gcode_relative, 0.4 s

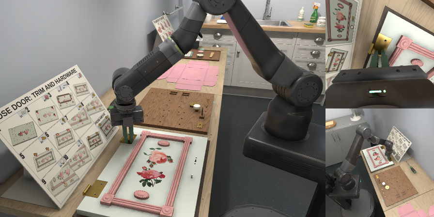R 517 360 21, -1 0 -100, -66 -75 1, 8. Base. Camera -24 922 545, 51 -73 -46, -82 -57 0

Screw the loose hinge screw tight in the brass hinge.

G91 G1 X0.3 Y0.1 Z-0.1 A0.0 B-0.1 C-45.9 S0.0
